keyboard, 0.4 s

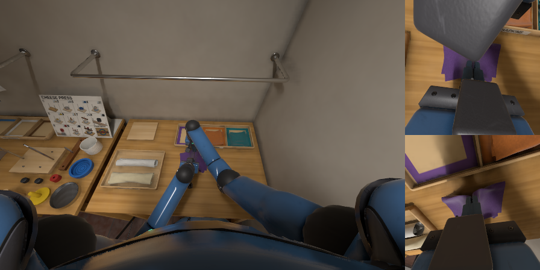R -51 762 449, 0 100 0, 99 0 -12, 3. L -62 755 353, 7 77 63, 99 1 -12, 6. Base. Camera 832, 0 80 59, 100 0 0

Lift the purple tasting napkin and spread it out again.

R> d1 r5 e1 j1 x3 L> a2 r5 w1 e1 x4
